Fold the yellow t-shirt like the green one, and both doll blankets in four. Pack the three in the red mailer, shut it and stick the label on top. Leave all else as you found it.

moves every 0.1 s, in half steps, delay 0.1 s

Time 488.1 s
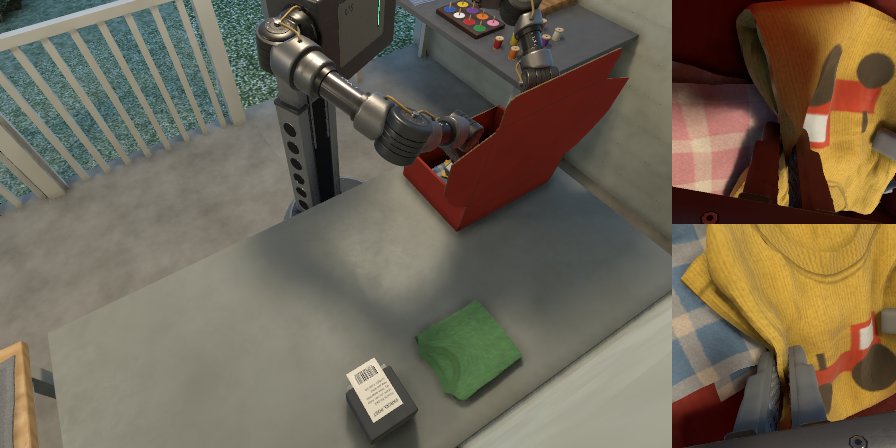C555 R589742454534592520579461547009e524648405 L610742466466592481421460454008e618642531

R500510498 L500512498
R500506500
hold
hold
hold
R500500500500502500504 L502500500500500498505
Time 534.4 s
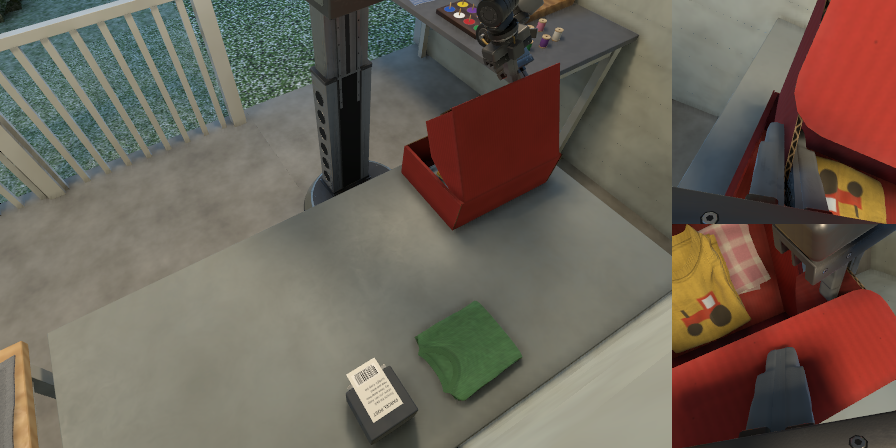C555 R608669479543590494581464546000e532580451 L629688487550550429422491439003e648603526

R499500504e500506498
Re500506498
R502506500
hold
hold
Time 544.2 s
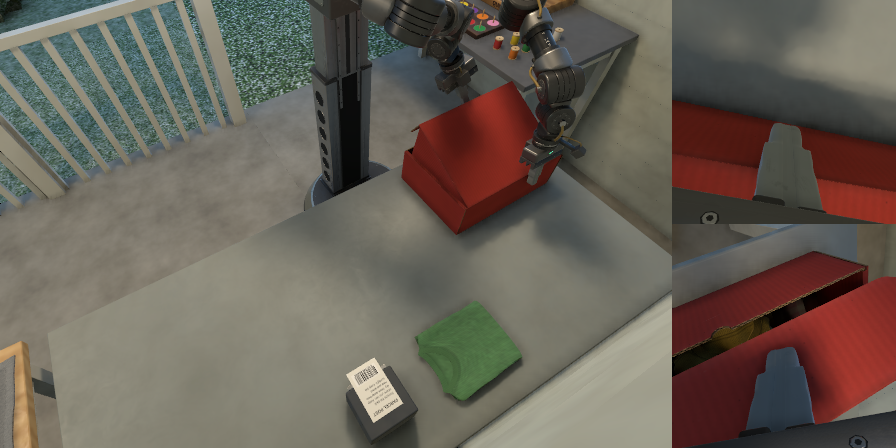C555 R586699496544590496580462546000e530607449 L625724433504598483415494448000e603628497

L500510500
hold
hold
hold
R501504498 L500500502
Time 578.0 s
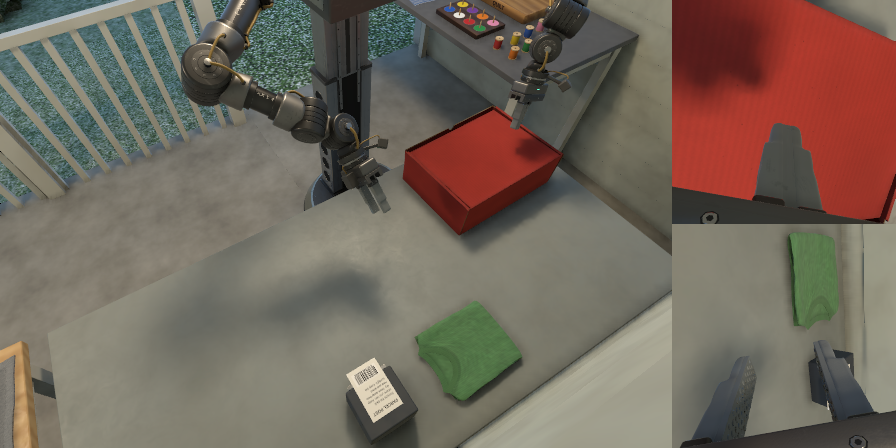C555 R514697391546568442543426447045e422621426 L616703469482590460421463451000e656619548

Re495512497 Le504512501
Re495510497 Le504510501
R502498500e495512497 L500498500e504510501
Re495514497 Le504512501
Re495514497 Le504514501
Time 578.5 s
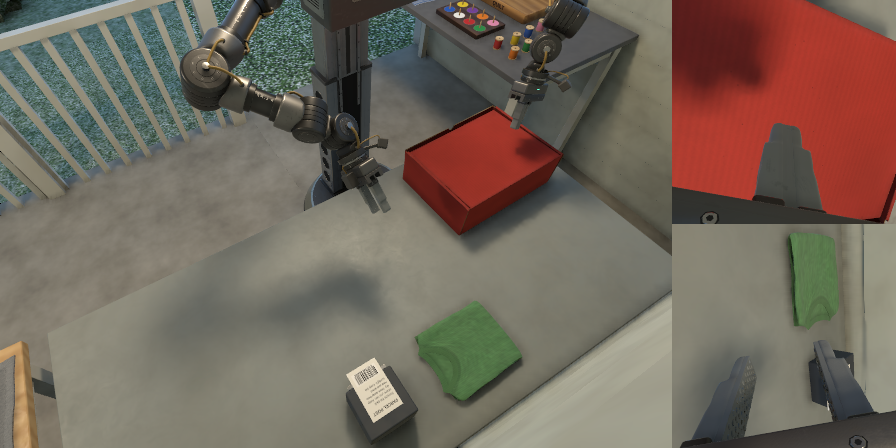C555 R514697391546568443543426448045e421624426 L616703469482590460421463451000e657621549

Re495514497 Le504516501
Re497514497 Le504514501
Re497514497 Le504514499
Re497514497 L500500500500500502500e504514499
Re499514496 Le504514499
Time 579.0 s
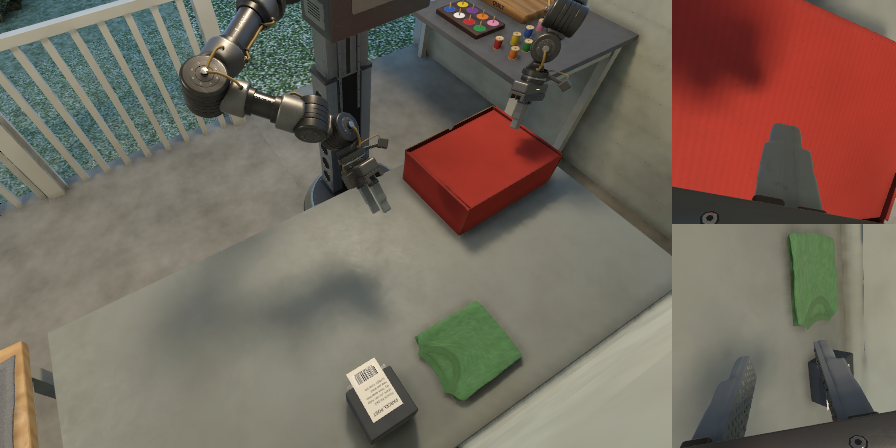C555 R515696391546568442543426448045e420628425 L616703469482590460421463451000e658625549

Re499516496 L500498500e504514499
Re499516496 Le504516499
Re499516496 Le503516497
Re501516496 Le502516500
Re501514496 Le503516497
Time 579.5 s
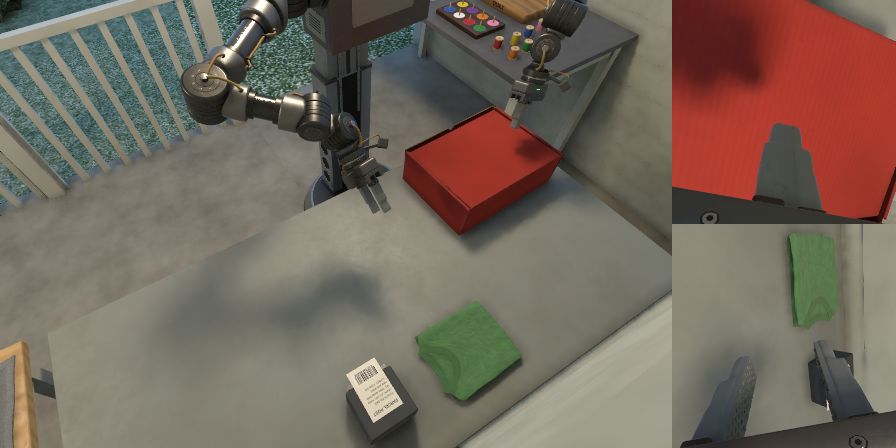C555 R515696391546568442543426448045e420632424 L616702469481590461421462451000e659629549

Re503514495 Le501516498
Re503516495 Le501514498
Re503518495 Le501516498
Re503518495 Le502518500
Re503516495 Le502518500
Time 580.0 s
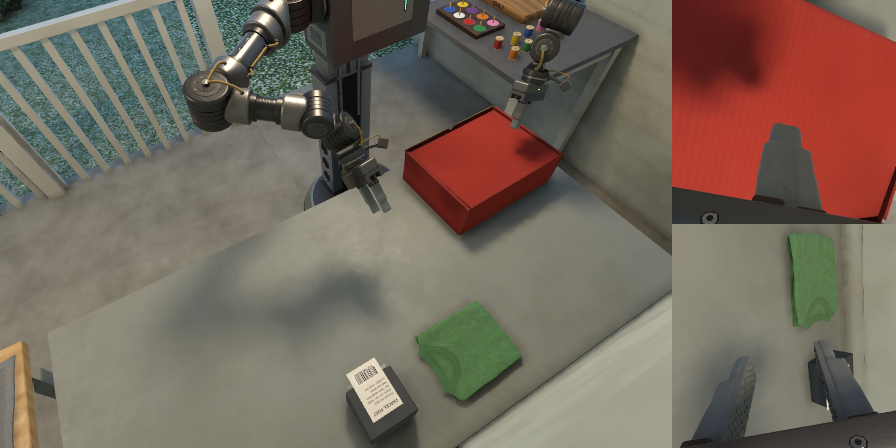C555 R515696391546568442543426448045e420636423 L616702469482590460421462451000e659633549

Re503514497 Le500514500
Re503512497 Le500512498
Re503514497
Re503512497 Le498512500
Re504514499 Le498512500
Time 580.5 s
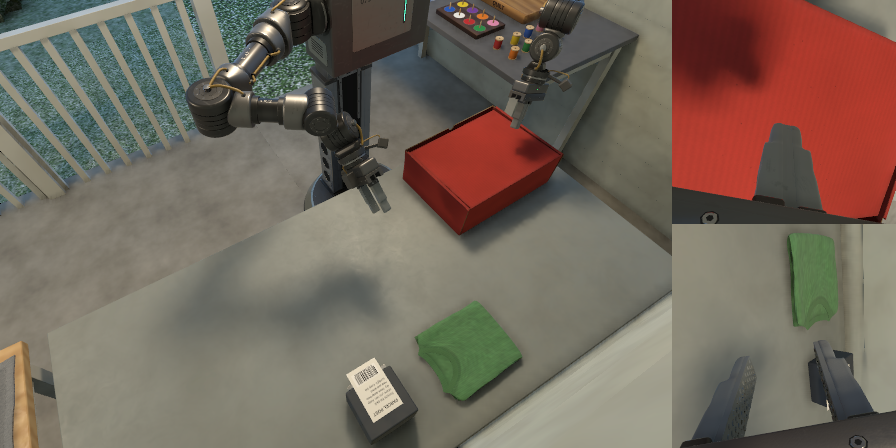C555 R515696391546568442543426448045e421639423 L616702469482590460421462451000e659636549

Re504512499 Le498516500
Re504514501 Le498518499
Re504518499 L498500499e498518499
Re502518500 Le495516497
Re502516501 Le498516499
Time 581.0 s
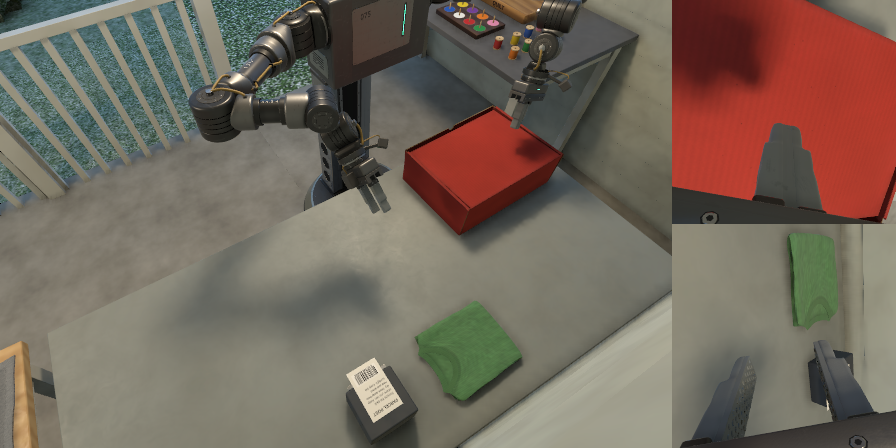C555 R515696391546567442543426448045e421643423 L616702469482590460421462451000e659640549

Re502514501 Le498514500
Re502514501 Le496514501
Re502518501 Le496516501
Re502520501 Le496518501
Re503518503 Le496518501
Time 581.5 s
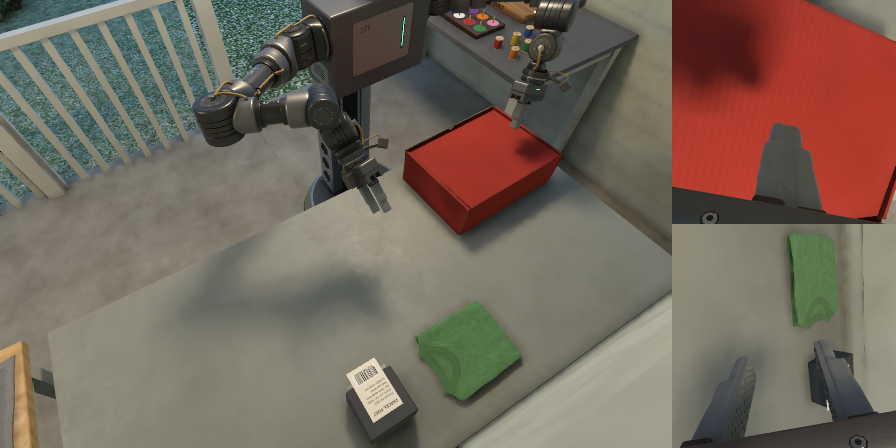C555 R515696391546568442543426448045e422647423 L616703469482590460421462451000e658644549

Re503518503 Le496518501
Re503520503 Le494520501
Re503522503 Le494518499
R500500500e503520503 L500500500500502500500e494518499
Re503520503 Le494518499
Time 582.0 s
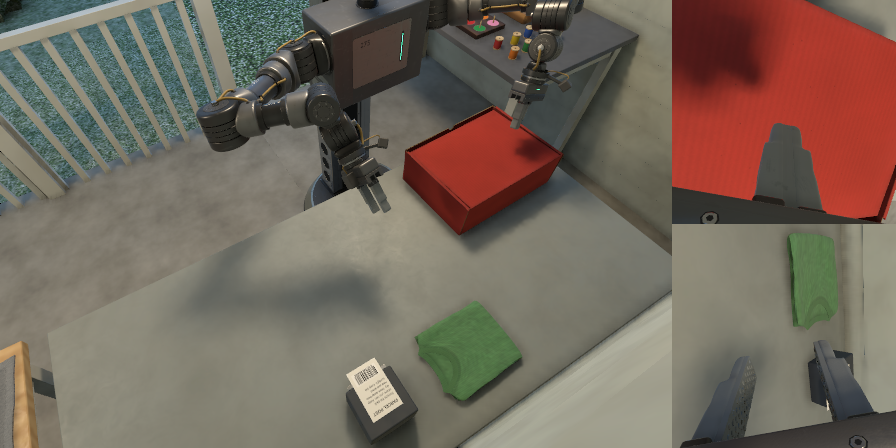C555 R515696391546568443543426447045e423652424 L616703469482590460421462451000e657649550

Re503518503 Le494516499
Re503516503 Le494514499
Re503514503 Le494514499
Re501514504 Le494512499
Re501514504 Le496512499
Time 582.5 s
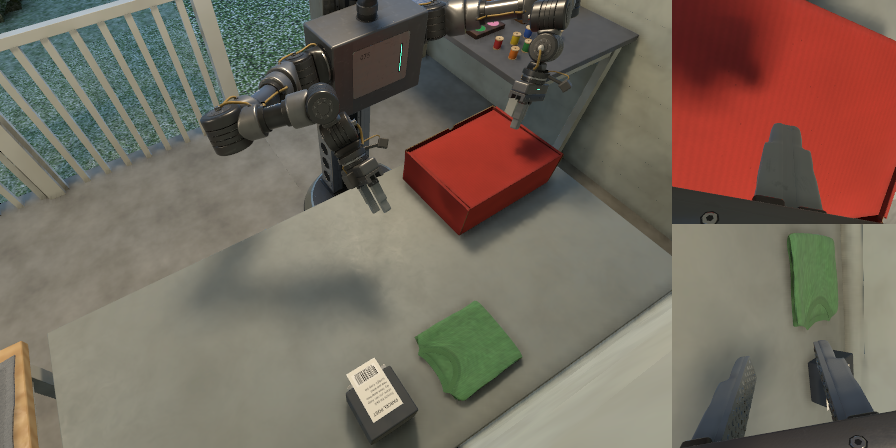C555 R515696391546568443543426448045e424656425 L616703469481590461421463452000e656653550

Re502512501 Le496510499
Re502510501 Le496508499
R500502500e500510502 L500502500e496508499
Re500508502 Le496508499
hold
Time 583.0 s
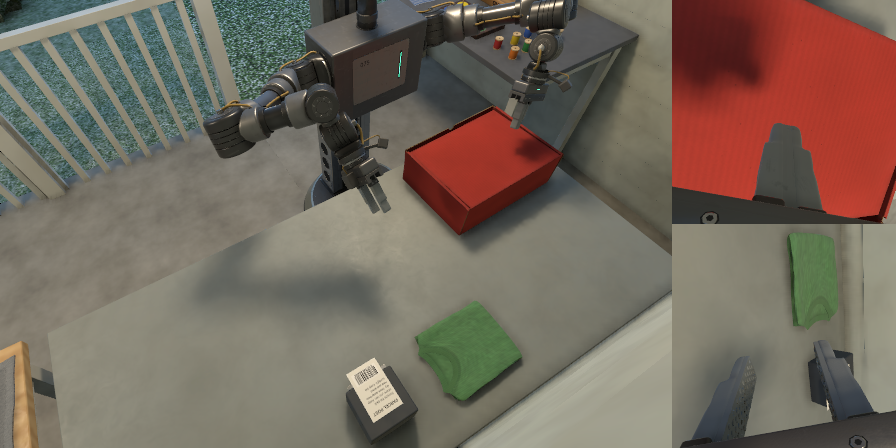C555 R514696391546568442543426448045e424659425 L616703469482590461421463451000e655655550

Re500506502 Le498504500
hold
hold
hold
hold
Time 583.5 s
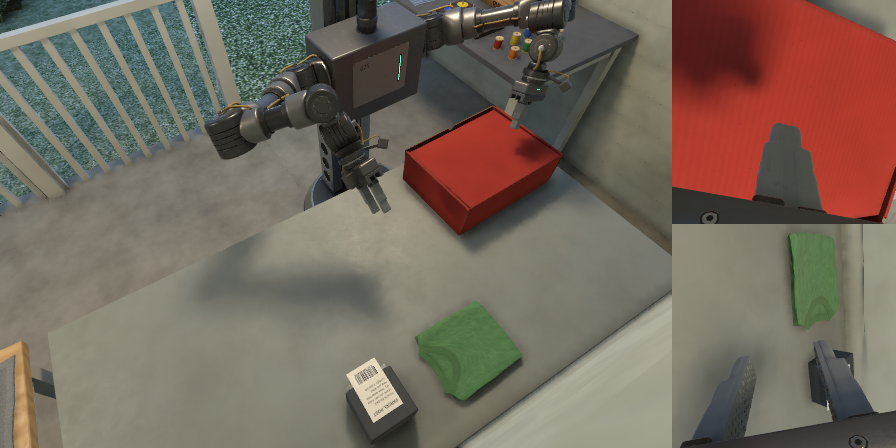C555 R515696391546568442543426448045e424660426 L616703469481590461421462451000e654656550

R492504485497502497503e487504505
R486508466492502494497e474508510
R477512444488504491497
R471516429483506488500
R469522421480506486497
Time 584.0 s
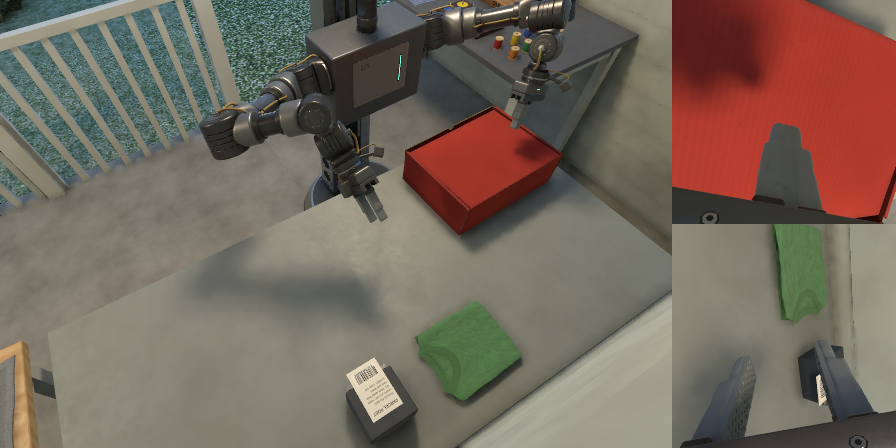C555 R512698383548562438538422451045e420662427 L616703469481590461421462452000e654656550

R469522421480506486500
R469522421480506486500
R469522421480506484497
R471526420480508484497
R472526422480508486497
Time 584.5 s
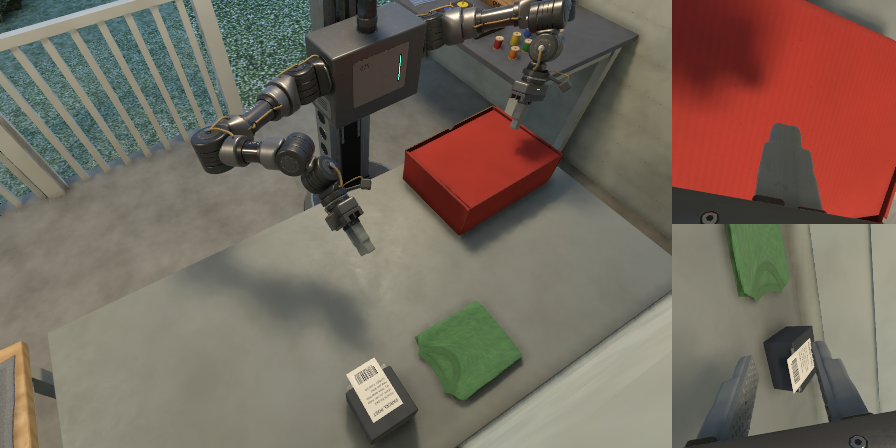C555 R504704364551545426526411463039e409676430 L616703469481590461421463451000e654656550

R474528424480506486497
R474528424480506486497
R472532424483506490497e498528500
R475532426484504491497
R479534427484504491500
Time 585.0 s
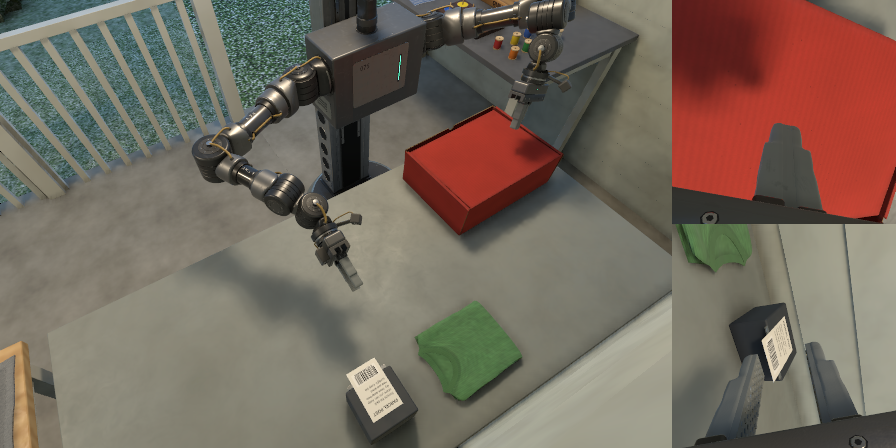C555 R498711344550529418515404475032e406686431 L616703469482590461421463451000e654656550

R481540428486504491500
R481542428486504491500
R482542430486504493500
R486536442488502494503
R492526459493502496500
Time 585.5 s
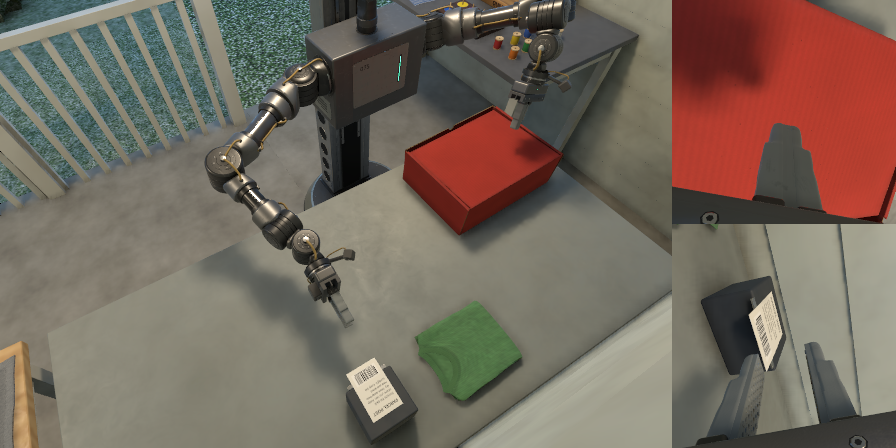C555 R493721327548516414508401487032e411694428 L616703469482590461421463451000e654656550

R495514479
R499504494498500499497
R500500500
hold
hold
